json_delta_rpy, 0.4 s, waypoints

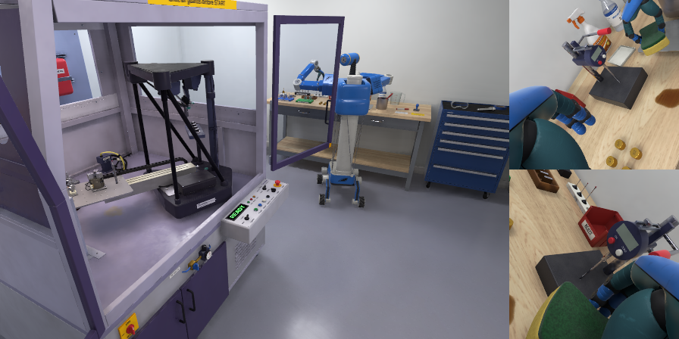R 483 -70 357, 0 0 -100, 99 16 0, 38, tips 16 18 125, 21 71 126, 4 71 126. L 448 279 484, 0 0 -100, -70 72 0, 96, tips 15 9 124, 21 -103 125, 4 -102 125. Base. Camera -3221 530 1075, 90 12 -43, 13 -99 -1

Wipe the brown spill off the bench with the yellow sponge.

{"right": {"position": {"x": -9.4, "y": 69.4, "z": -70.0}, "rotation": {"roll": 0.2, "pitch": 0.0, "yaw": 0.8}, "grip": 0.23, "thumb": {"thumb_x": -0.4, "thumb_y": 8.1, "thumb_z": -1.0}, "index": {"index_x": -0.1, "index_y": -4.7, "index_z": -1.1}, "middle": {"middle_x": 0.7, "middle_y": -4.8, "middle_z": -1.3}}, "left": {"position": {"x": 0.0, "y": 0.3, "z": 0.5}, "rotation": {"roll": -0.3, "pitch": -0.1, "yaw": 0.3}, "grip": 0.99, "thumb": {"thumb_x": 0.0, "thumb_y": -0.7, "thumb_z": 0.6}, "index": {"index_x": -0.1, "index_y": 0.0, "index_z": 0.0}, "middle": {"middle_x": 0.1, "middle_y": -0.2, "middle_z": 0.0}}, "base": {"forward": 0.4, "left": 0.2, "turn_left": 0.0}}
